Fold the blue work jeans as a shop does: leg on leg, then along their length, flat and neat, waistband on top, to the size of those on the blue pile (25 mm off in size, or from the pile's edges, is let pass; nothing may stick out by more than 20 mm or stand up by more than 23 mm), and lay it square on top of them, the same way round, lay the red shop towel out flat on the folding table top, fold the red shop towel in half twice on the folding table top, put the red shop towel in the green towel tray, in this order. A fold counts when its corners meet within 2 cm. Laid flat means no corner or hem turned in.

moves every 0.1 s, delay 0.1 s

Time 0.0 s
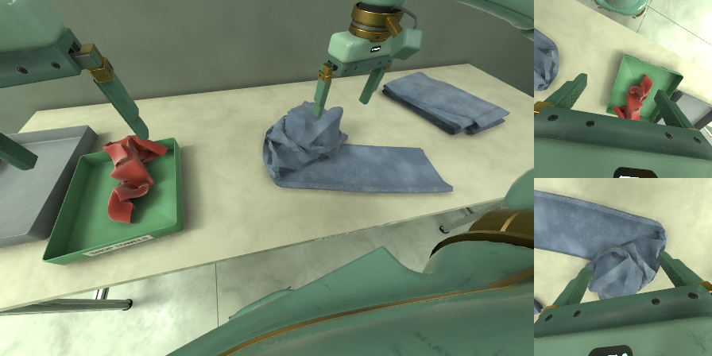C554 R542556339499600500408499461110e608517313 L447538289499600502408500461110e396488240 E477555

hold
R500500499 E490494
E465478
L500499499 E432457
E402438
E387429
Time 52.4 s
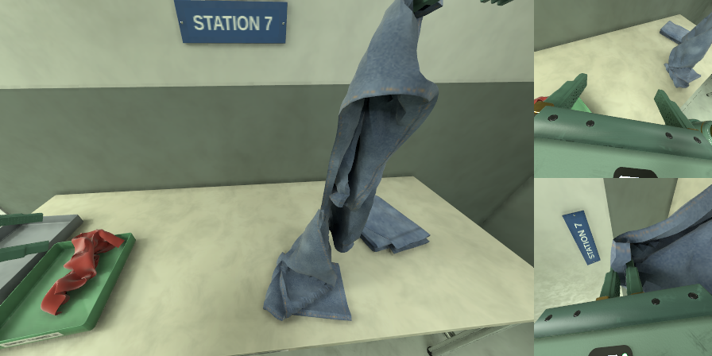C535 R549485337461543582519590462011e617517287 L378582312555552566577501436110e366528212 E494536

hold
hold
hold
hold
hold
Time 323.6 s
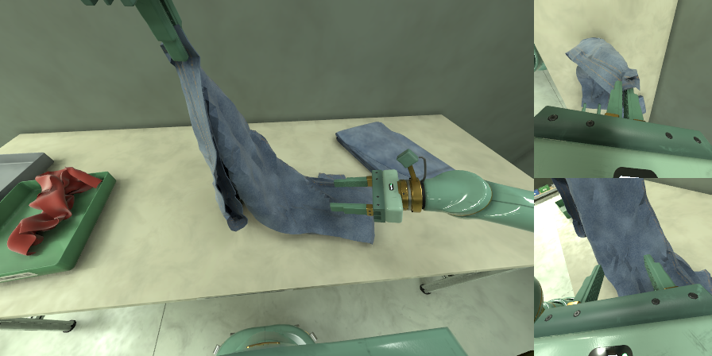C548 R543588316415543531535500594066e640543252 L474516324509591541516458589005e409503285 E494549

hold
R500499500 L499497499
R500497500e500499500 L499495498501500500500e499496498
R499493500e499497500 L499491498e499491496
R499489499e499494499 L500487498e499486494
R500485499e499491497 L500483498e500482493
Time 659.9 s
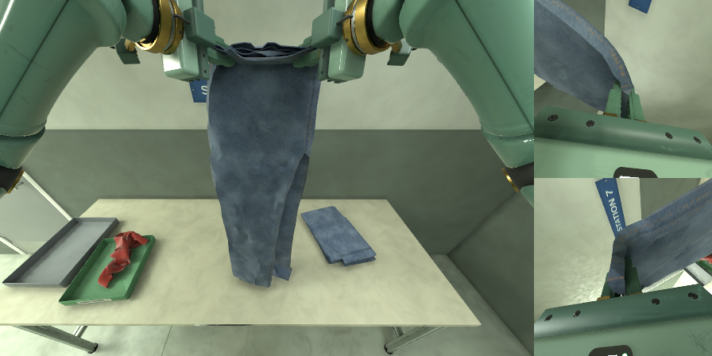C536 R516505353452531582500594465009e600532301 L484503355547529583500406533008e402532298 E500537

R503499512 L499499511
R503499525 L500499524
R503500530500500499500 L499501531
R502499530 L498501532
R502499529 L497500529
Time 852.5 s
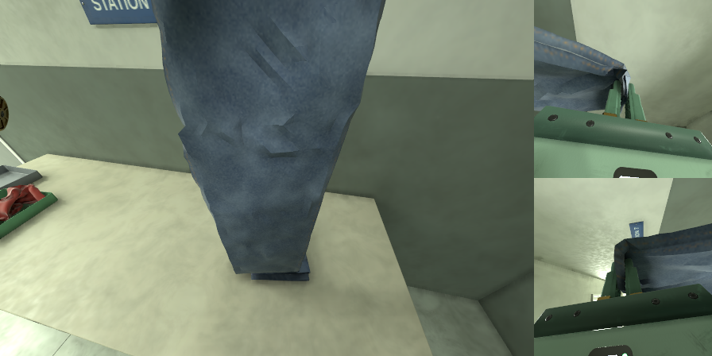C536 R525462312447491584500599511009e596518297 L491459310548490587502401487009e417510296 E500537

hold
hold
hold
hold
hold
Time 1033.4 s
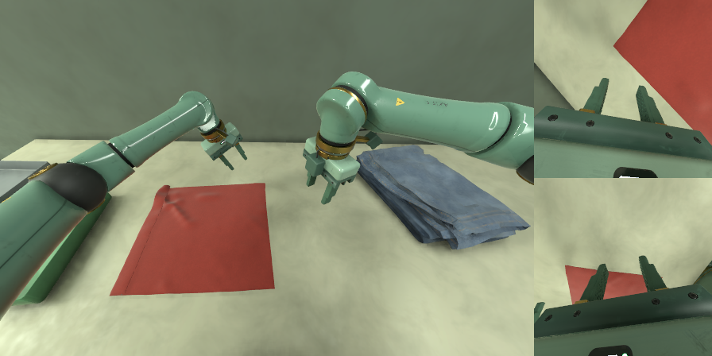C545 R531584319500600500546500411051e600535298 L476601366531594514422534448046e419557300 E500546

R481506474499492500500 L513502496497494506500
R481507475500493501500 L512503496497495507500
R481509475500493501500 L512502496497495506500
R481510473500493500500 L512502497497495506505
R480511473500492500500 L511503497497494506500
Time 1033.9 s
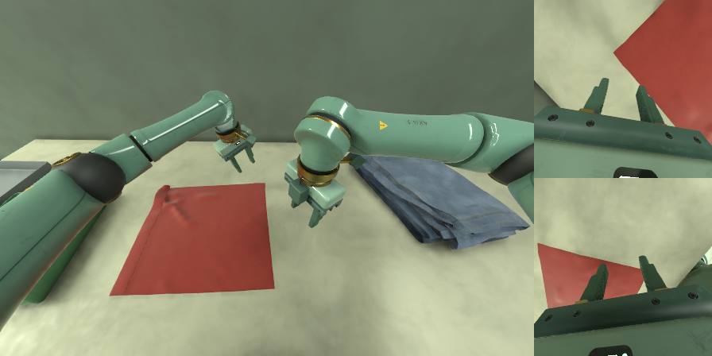C545 R521589305500600500558500418051e593539301 L483603364519598510424521438051e428554303 E500546

R480511474500492500500 L511503496497494507497
R481514475499493500500 L512502496496495507500
R482516475499493500500 L512501497496495506500
R482518476500493501500 L512502496497494506500
R482518476500493501500 L511502496497494506500
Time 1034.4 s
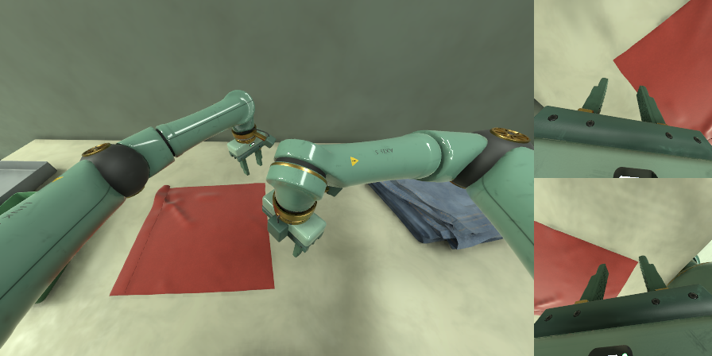C545 R511597292500600500568499427051e582545305 L489604363507600505430508429048e440551305 E500546

R481519476500492500500 L511502496497495506500
R482518477500493500500 L510501496497495506500
R489512485500496500500 L506500497498497504506
R496504494 L502499499500499502500
L500499500501500500496
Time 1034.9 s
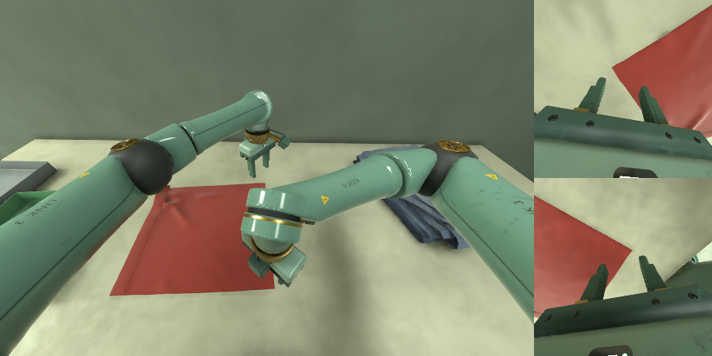C545 R504604283501600500575499434051e573550306 L493605361498600501434500425054e450549305 E500546

L500500499500500500500
L500500499
hold
hold
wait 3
R500500500
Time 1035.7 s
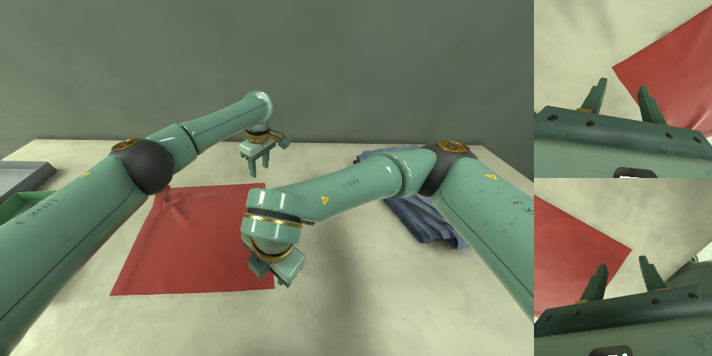C545 R504604283501600500575499434051e573550306 L493605361498600501434500425050e450549305 E500546

hold
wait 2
R498506499 L500506499
R497513498 L501513499
R496517498 L502516499
R497517498 L502515500
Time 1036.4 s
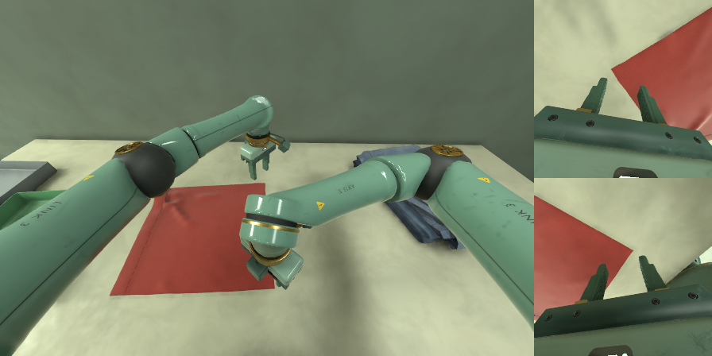C545 R503609283501600499575499434051e572553306 L493609361498600501434499425050e451551305 E500546

R497517497 L502515499
R498517497 L502516498
R498516499 L501517499
R499516499 L500517499
R499517500 L500517500
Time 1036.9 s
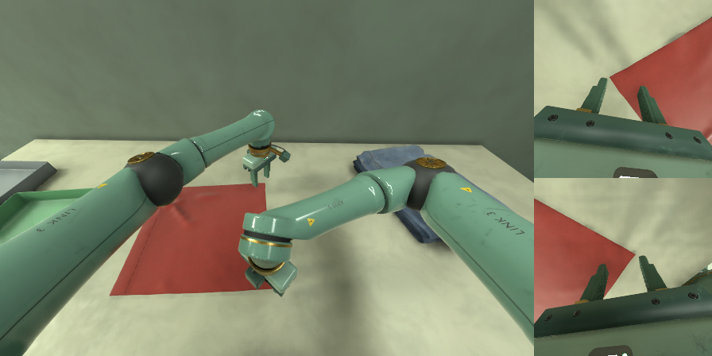C545 R502618282501600500575499433051e571559304 L494618361498600501434499425050e454556303 E500546

R500516499 L500517500
R501510500 L501511500
R500503500
hold
hold
R500501500 L499500500
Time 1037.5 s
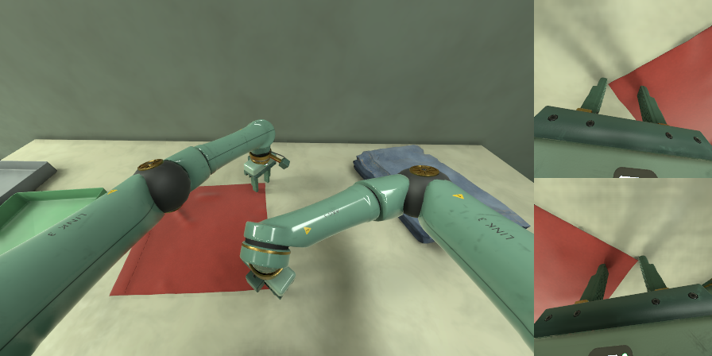C545 R502623282501600500575499433051e571561304 L494623361498600501434499425050e456558303 E500546

L499501500
R500502500 L499502499
R500502499 L500502499
R501502499 L500501499
R501502499 L500501499
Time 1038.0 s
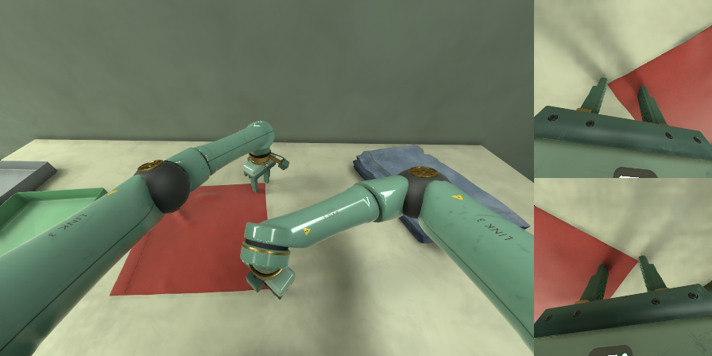C545 R502624282501600500575499434051e571562303 L494624361499600501434500425050e456558302 E500546

R500501499500500500497
hold
hold
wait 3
R500501499 L500501500
R501502499500500500505 L500502500
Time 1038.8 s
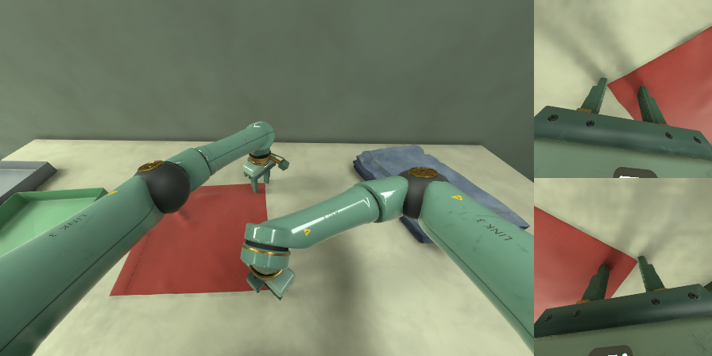C545 R502624282501600500575499434048e571562303 L494624361498600501434500425050e456559302 E500546

L500502499
R501502500500500500497
hold
hold
hold
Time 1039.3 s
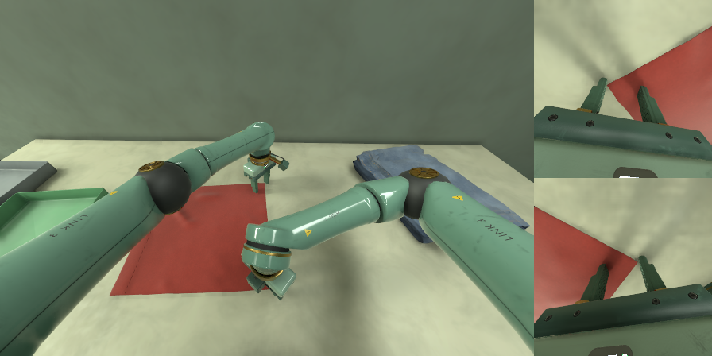C545 R502624282500600500575500434050e572562304 L494625361498600501434500425050e456559303 E500546

hold
R500501499500500499494 L500502499500500500493
hold
R501501500499500500500
R501501500499500500500
R500501499500500500493 L500502500500500500494
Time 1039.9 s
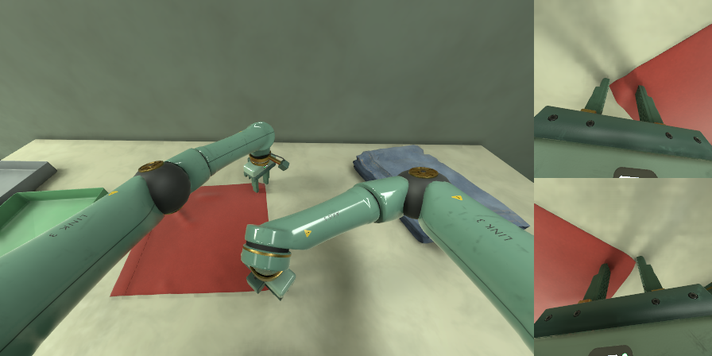C545 R502624282500600500575500434045e572562303 L494624361498600501434500425044e456559303 E500546

R500501499
hold
R501501499499500499500
R500501499499500499494 L500502500500500500494
hold
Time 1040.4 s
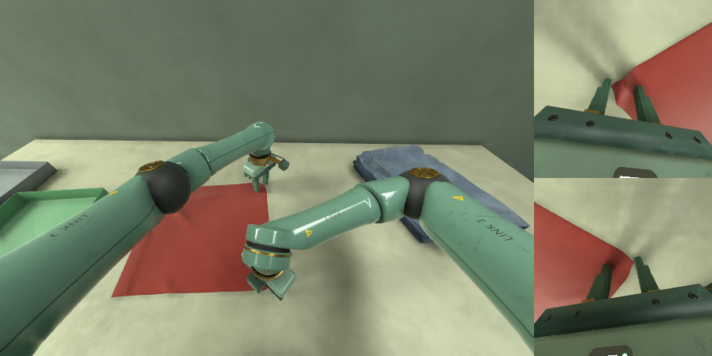C545 R502624282500600500575500434032e571562304 L494625361498600501434499424033e456559303 E500546

hold
hold
R501502499499500500494 L500502500501500500493
hold
hold
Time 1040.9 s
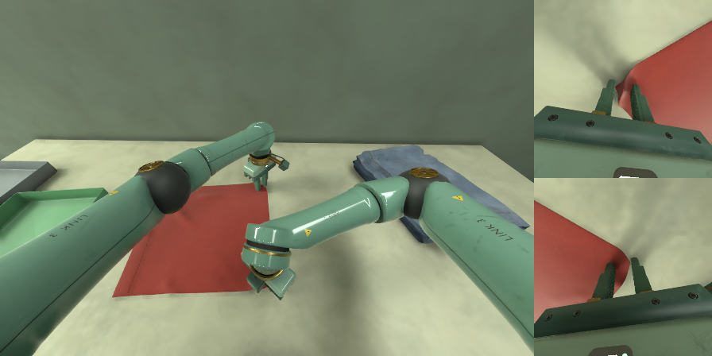C545 R502624282500600500575500434027e572562303 L494624361498600501434500424026e456559303 E500546

hold
hold
hold
R501501499500500499493 L499502500500500500494
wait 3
R500502499499500500494 L500502500500500500493
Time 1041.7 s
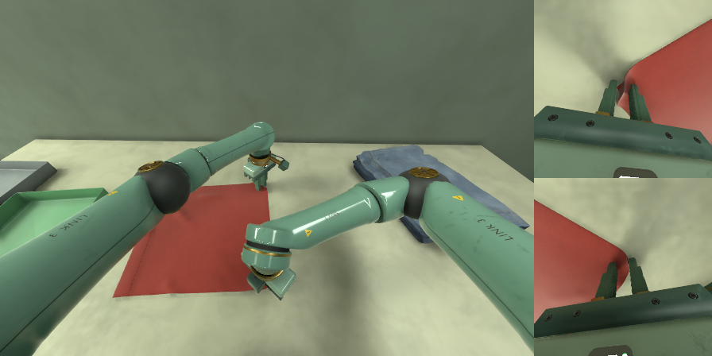C545 R502624282500600500575500434020e571562304 L494624361498600501434500424020e456559303 E500546

hold
hold
hold
R500502499500500499494 L500502500500500499495
hold
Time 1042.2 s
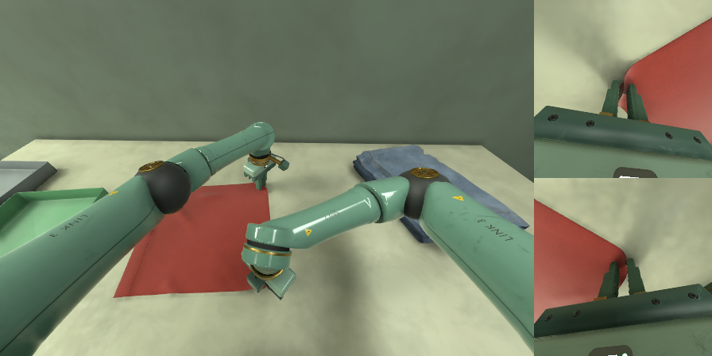C545 R502624282500600500575500433008e571562304 L494624361498600501434499424008e456559303 E500546

R501502499
hold
R501502499499499500497 L500502500501500500497
hold
R501502498499500500504 L499502501500500500504
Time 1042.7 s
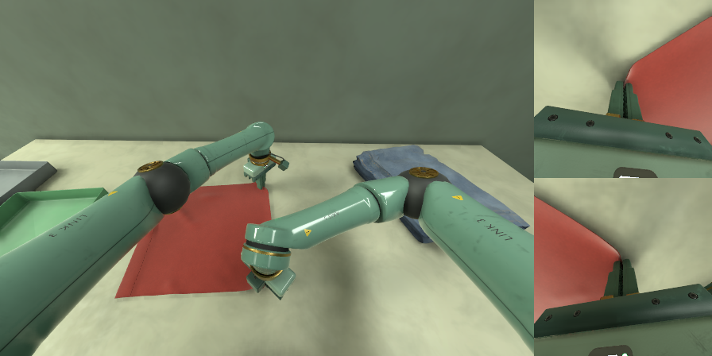C545 R502624282500600500575500434003e572562304 L494624361499600501434500425003e455559303 E500546

hold
R501502499500500499495 L499502501500500500495
hold
hold
R501502498499500500500
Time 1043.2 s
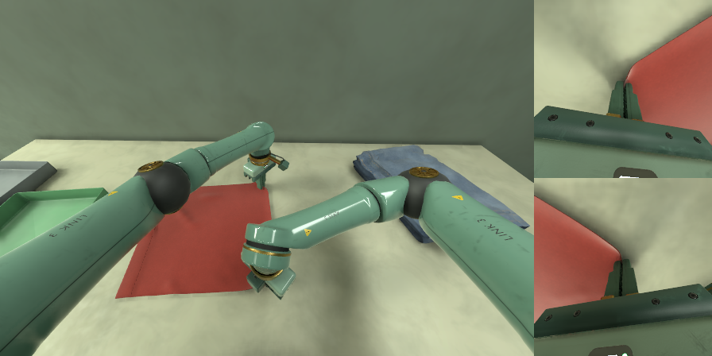C545 R502624282500600500575500434002e571562304 L494624361499600500434500425002e456559303 E500546

hold
hold
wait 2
R500501499499500499500 L499501500501500501500
R500500499498500499500 L499500499
R500499500 L499498499
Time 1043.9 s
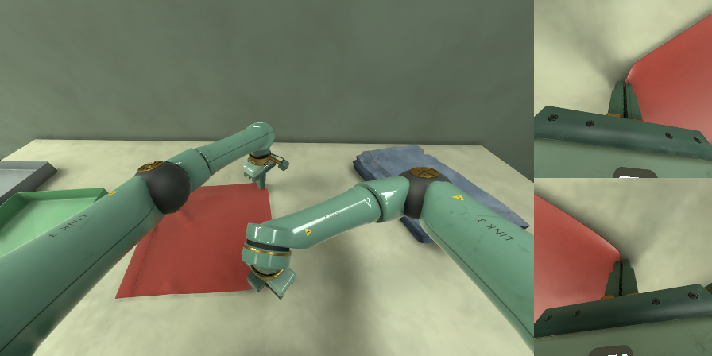C545 R502624282500600500575500434002e571562304 L494624360498600501434499425002e455559303 E500546

R500497500 L498496498
R500494500500499499500 L497493498501499500500
R499491500 L497491498
R499489500501497500500 L496490498501500499500
R501488501501496500500 L496489497
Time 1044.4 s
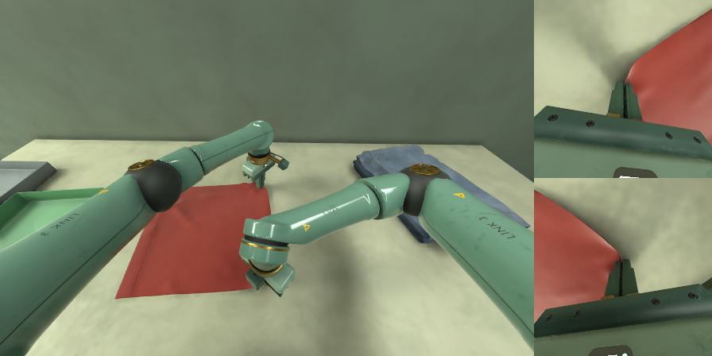C545 R502621283501600499576498435002e571560304 L493621359498600502435500424002e450558303 E500546

R502487501502495499500 L494487496501500499500
R503486501502494499500 L493485496501499498500e480492503
R503485500503492499500 L490483496501499498500
R504484499503491499500 L490482496501499498500
R505482499503491498500 L490482496501499498500
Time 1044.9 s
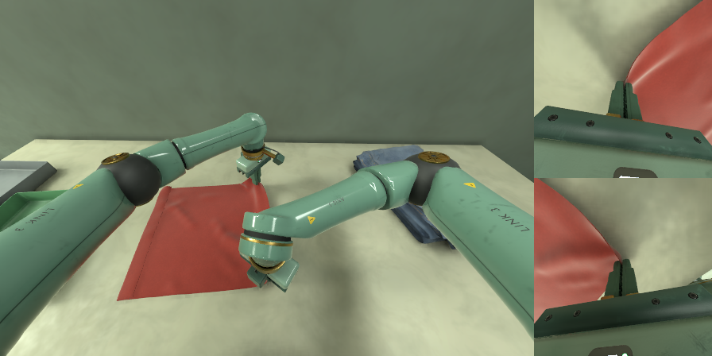C545 R503614283502600504583500444002e571552306 L489614358501600505435504424002e438555304 E500546

R506480500503490498500 L488481497502499498500
R507479501503489498500 L487480497502499497500
R508478501504488498500 L485479496502499497500
R508478502504488499500 L484478495502499497500
R508478502504487498500 L483478494502499497500
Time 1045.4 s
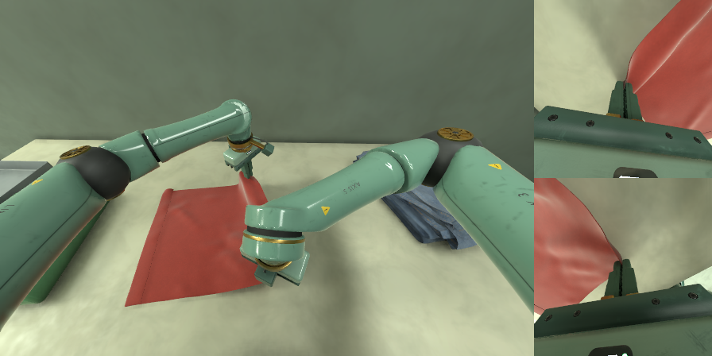C545 R507603284503599511592501462002e572541307 L482604356506599509437510423002e425551303 E500546

R508477502505486498500 L484476494502499497500
R508476502505486498500 L484474493502499497500
R510475504505485498500 L484475492503498497500
R511474505505484498500 L485476492503498497500
R510473505505484498500 L486475492503499496500
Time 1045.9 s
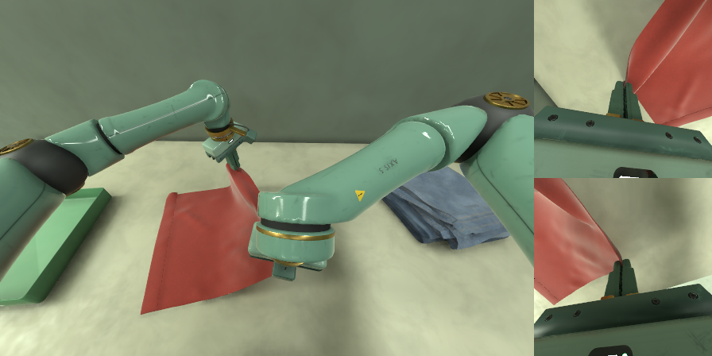C545 R512590286502598520599500488002e577527305 L474591352511598515440518422002e412545300 E500546

R510473506505484498500 L486474491503499496500
R510473508506484498500 L486473490503498496500
R511473508506484498500 L488473489503498496500
R511472508506483498500 L489472487503499496500
R511471508506483497500 L489472486503499496500
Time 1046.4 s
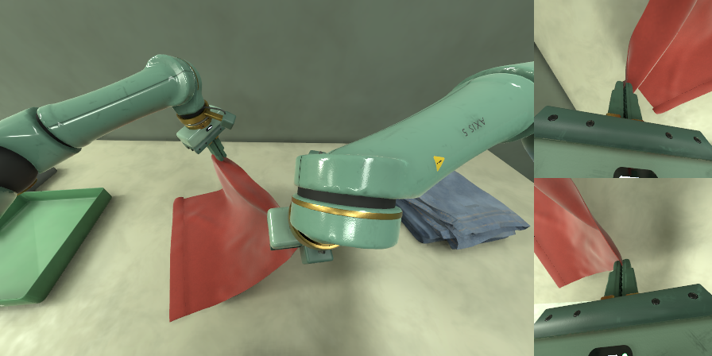C545 R518576290498595530598497517002e587515300 L467577347518596521444527422002e400539294 E500546

R511472509506483497500 L489472486503499496500
R511472510506483498500 L490471486503498496500
R510473510506483498500 L492471486503498496500
R510474511506483498500 L492471485503499496500
R510473511506483498500 L493472484503499496500
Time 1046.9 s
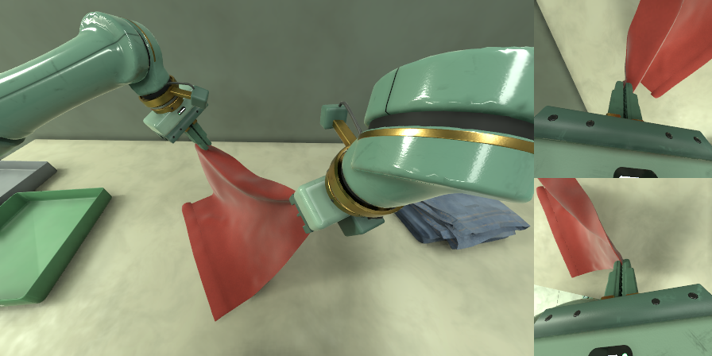C545 R523561295490592539588489547002e600507291 L462562340524593528448536423002e391533287 E500546

R511472510505483498500 L493472484503498496500
R511472510505483498500 L495473485503498497500
R510472510506484498500 L495473486503499497500
R509472510506484498500 L496473486503499496500
R508473510506484498500 L496473485503499496500e493493491
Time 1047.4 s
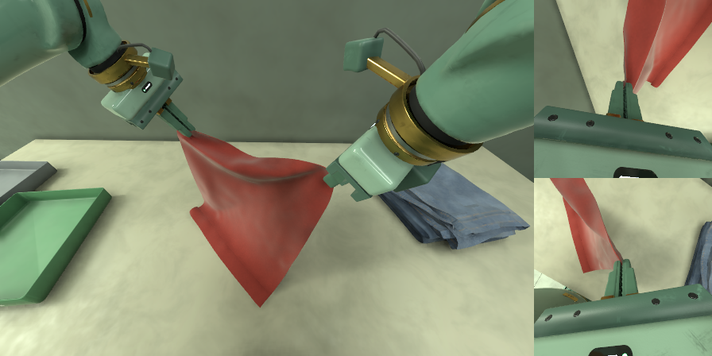C545 R529547301480588543569481570002e612506281 L458548332529589534453544424002e385527280 E500546

R508474511505485498500 L498473485503499496500
R509474512505486498500 L500474486502499497500
R508474512505486498500 L502474486502498497500
R507475511505486498500 L503474486503498497500
R506476510505487498500 L503475487503499497500
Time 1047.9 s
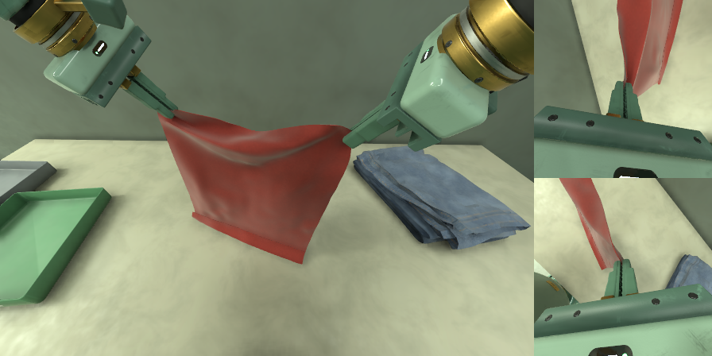C545 R533533307471585545547472584002e618506275 L458534324534585539458551425002e383521276 E500546

R506477509505488499500 L502477488502499497500
R506478508504488499500 L502478488502499497500
R506479507504489499500 L502480488502499497500
R505479507504490499500 L502480489502499498500
R504480506503492499500 L502481491502500498500
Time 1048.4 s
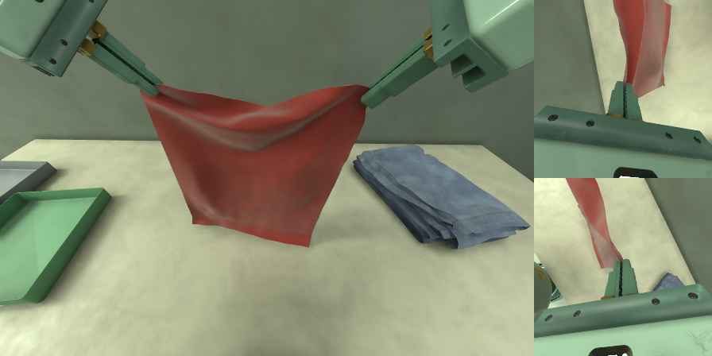C545 R537521312463582544527464589002e620506272 L460523318537582544463556426002e383515274 E500546

R503481506503493499500 L503482492502500498500
R503483505502493499500 L503484493501499498500e500487493
R503485504502494499500 L503485493501499498500
R503486502502495499500 L502485494
R502487501502496500500 L502487495501500499500
